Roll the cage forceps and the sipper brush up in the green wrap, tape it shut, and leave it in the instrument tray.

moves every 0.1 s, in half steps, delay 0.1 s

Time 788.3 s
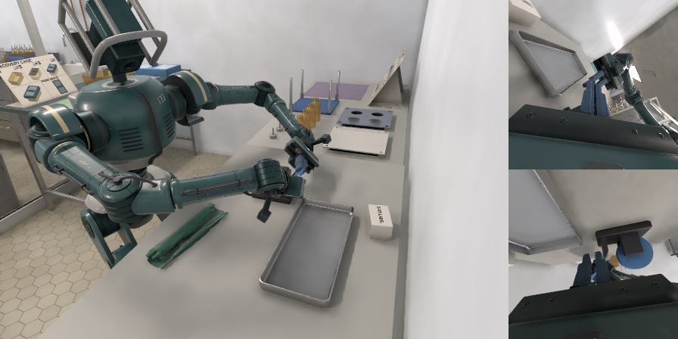C529 R520623441528566570406505533009e431589390 L529615454483500402433427512001e505591572

R490486501482488495500
R492486500480488493504
R493486501480488493500
R492486500480486493500
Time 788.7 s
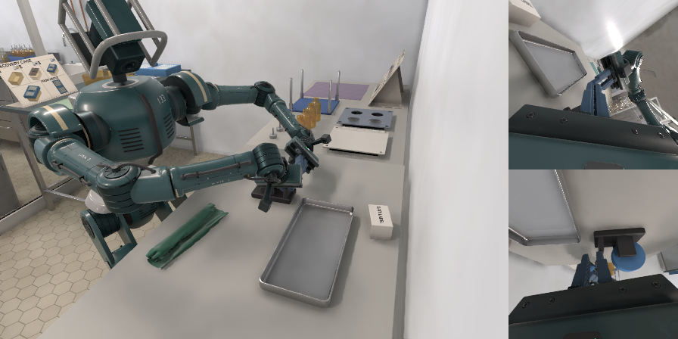C529 R518621442525574562404513524013e432583390 L529615454483500402433427512001e505591572

R491484502480486493500
R491484505476486492503
R491486511475484490500
R491488511475484490500
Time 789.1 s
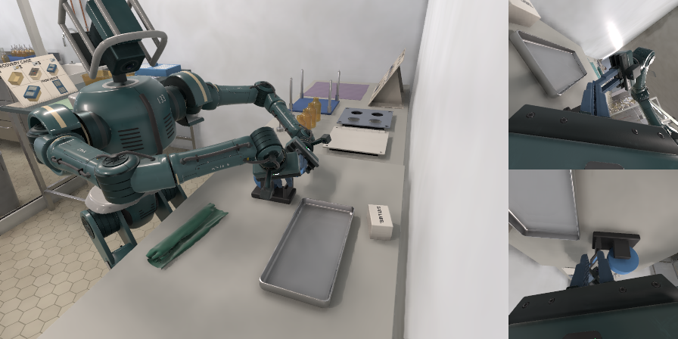C529 R517617442524582552403521512016e432577391 L529615454483500402433427512001e505591572

R491488508476484492500
R491486508476484492503
R491486508475484490500
R490488509474484492500e501462510
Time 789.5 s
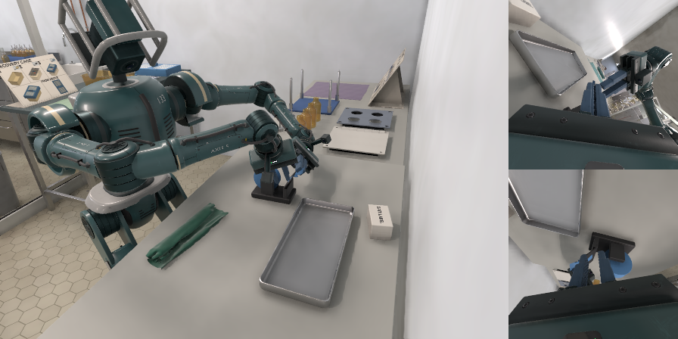C529 R515615444524588540404528496019e433571393 L529615454483500402433427512001e505591572

R492490510474484492500
R495492513472484490500
R496494514472482487500
R496496514472482487504
